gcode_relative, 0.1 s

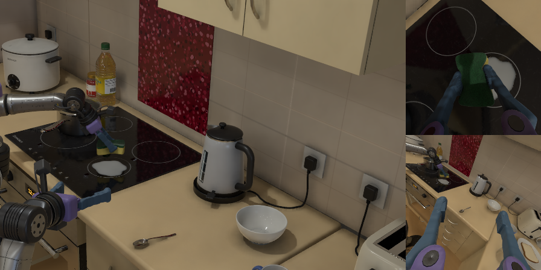R 404 -102 335, 30 93 -23, 95 -27 12, 100. L 315 645 77, 54 18 -82, 32 -95 0, 40. Camera 678 -1149 990, -2 90 -43, 100 5 6

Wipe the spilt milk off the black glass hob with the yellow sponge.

T2 G91 G1 X0.0 Y0.0 Z0.0 A0.0 B0.0 C0.0 S38.7
